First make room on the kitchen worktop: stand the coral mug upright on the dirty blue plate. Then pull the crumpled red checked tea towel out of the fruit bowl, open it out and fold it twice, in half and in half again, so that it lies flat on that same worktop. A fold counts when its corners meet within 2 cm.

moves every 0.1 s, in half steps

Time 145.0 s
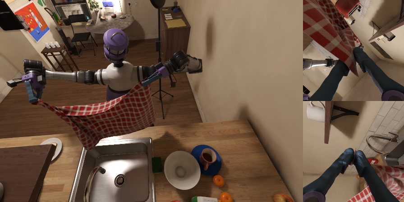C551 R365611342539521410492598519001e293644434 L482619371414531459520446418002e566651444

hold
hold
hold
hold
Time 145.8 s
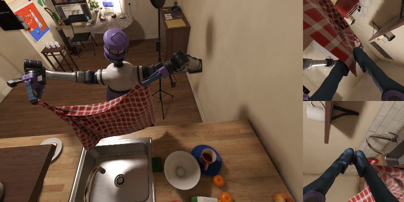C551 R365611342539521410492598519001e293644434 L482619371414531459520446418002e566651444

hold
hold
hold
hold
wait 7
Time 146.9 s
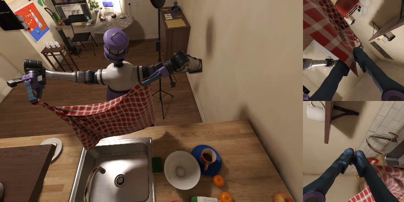C551 R365611342539521410492598519001e293644434 L482619371414531459520446418002e566651444

R498504499508496480500
R497510501517494457500e489518506
R496512500524492445500e486524507
R497512501527490438500e485530505
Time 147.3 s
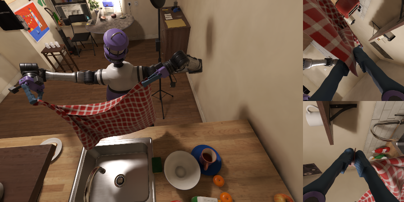C551 R365613342550519415522592533001e291647435 L482619371414531459519446418002e566651444

R497514501529490432500e483536504
R497514501531490433500e483536506
R499514502534488436500e488530504
R501514503538486438500e490526503
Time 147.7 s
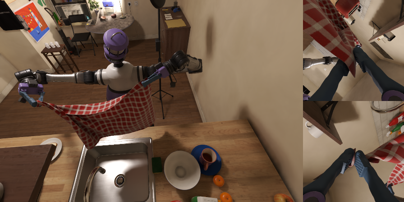C551 R365616342564511424557560556001e288654436 L482619371414531459519446418002e566651444

R500514500539484440500
R500512500541484441500
R500514500543484442500
R502512501541482441500
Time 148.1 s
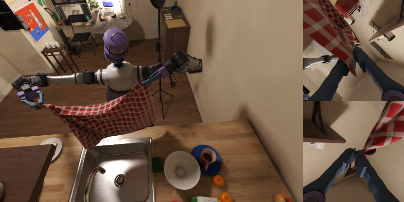C551 R365619342575502434565510575001e286659436 L482619371414531459519446418002e566651444

R500512500541484441500
R500510500543486442500
R501508503543486442500
R501506503543486442500
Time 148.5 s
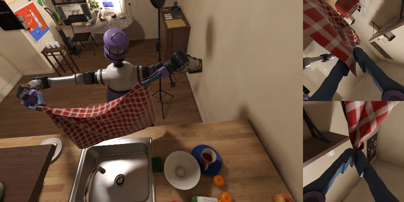C551 R365621343580487441549457576001e285665436 L482619371414531459519446418002e566651444

R500506500543486442500
R498506499543486442500
R500504500543486442500e498510506
R500502500545488443500
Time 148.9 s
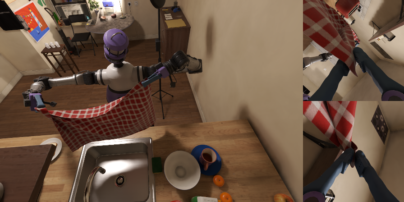C551 R365622342576471442514420558001e284669437 L482619371414531459519446418002e566652444

R499498502545488443500e496504509
R499500502544488444500
R500500500535492456500
R501502498525494469500
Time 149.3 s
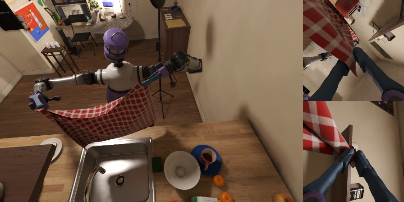C551 R365622342568463437479408532001e283671438 L482619371414531459520446418002e566651444

R500498500519496473500 L500500500
R499496502519496475500
R500500500518494477500
R500498500517494479500
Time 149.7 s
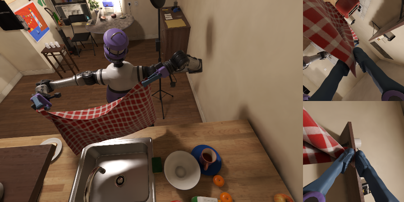C551 R365622342563460434461410517001e283676436 L482619371414531459519446418002e566651444

R500500500516496481500e506540481 Le500502500
R500498500514498482500
R498500499516498483500
R496496500516496483500
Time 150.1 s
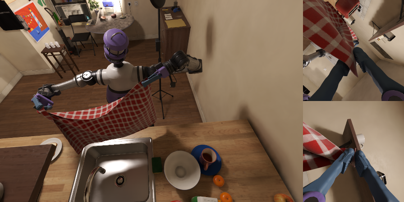C551 R365622342559460430449414506001e285684432 L482619371414531459519446418002e566651444

R499498502518494477500
R502498501532494463500e523560460
R499500497547492452500e540578438
R492502499557488456500e537554446
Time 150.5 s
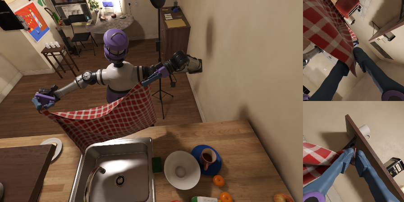C551 R365622342553463424430430485001e289695424 L482619371414531459519446418002e566651444

R489500506560482468500e524512462
R488498514564476485500e507470477
R485500520567474499500e501444481
R485502531568476512500
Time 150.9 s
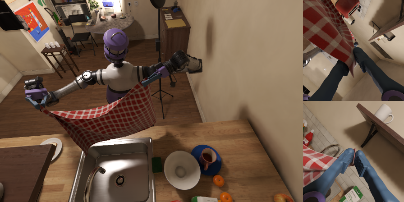C551 R361622346564499423429461441001e292691418 L482619371414531459520446418002e566651444

R488504536565478520500
R488502534555482520500e515428474 Le500502500
R490502524539488516500
R495502513520494510500
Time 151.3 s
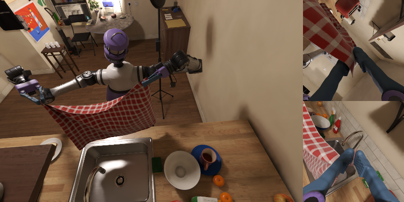C551 R359622352571533437441477422001e295677412 L482619371414531459520446418002e566652444

hold
hold
hold
hold
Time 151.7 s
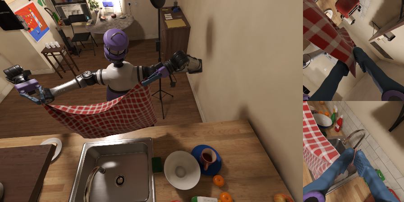C551 R359623352570534438442477422001e296676411 L482619371414531459519446418002e566651444

hold
hold
hold
hold
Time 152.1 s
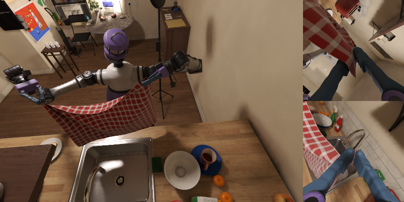C551 R359623352570534438442477422001e296676412 L482619371414531459519446418002e566651444

hold
hold
hold
hold
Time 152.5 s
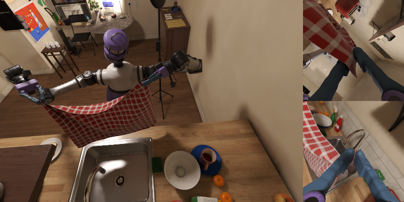C551 R359623352570534438442477422001e296676412 L482619371414531459520446418002e566652444

hold
hold
hold
hold
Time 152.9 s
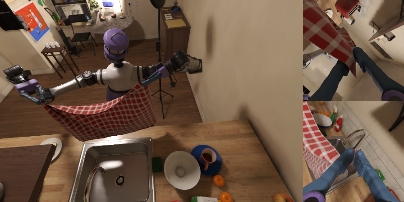C551 R359623352570534438442477422001e296676412 L482619371414531459520446418002e566652444

hold
hold
hold
hold
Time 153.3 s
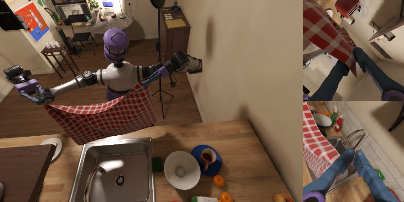C551 R359623352570534438442477422001e296676412 L482619371414531459520446418002e566652444

hold
hold
hold
hold
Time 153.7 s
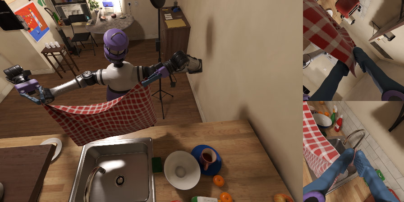C551 R359623352570534438442477422001e296676412 L482619371414531459520446418002e566652444

hold
R487506512502500501500 L505510504498500499500
R475514524 L510520508497500497500
R468520532501500503500 L512526513497500497500
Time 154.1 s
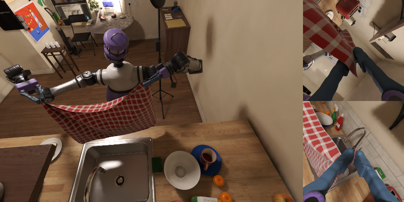C551 R356625355570535438442477422001e294677414 L483622372415532459519445419002e567653446

R466522532503500503500 L514530514497500497500
R466522532503500503500 L514534512495500496500
R467524534503500503500 L514534512496500494500
R464524535505500504500 L514532514498500495500
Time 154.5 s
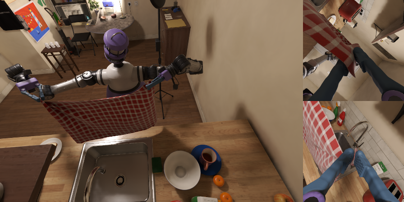C551 R348630363569538438442478422001e288680424 L486629375416533457517442421002e569659450

R465522533 L512530513498500495500
R471520529503498503500 L511526511497500497500
R476516523 L510520508497500497500
R484508513501500503500 L509510504
